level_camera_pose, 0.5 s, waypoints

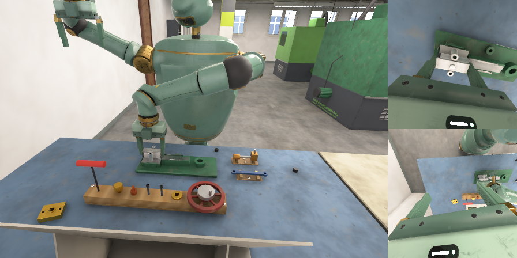R -376 47 714, 0 100 0, 99 0 10, 110. L -150 408 592, 0 100 0, 100 0 -8, 70. Base. Camera 473, 1 46 89, 100 -2 0
R406512428500600500599500510110 L463602398500600500600500492070 B500500500

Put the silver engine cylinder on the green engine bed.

L462602398500600500600500492084
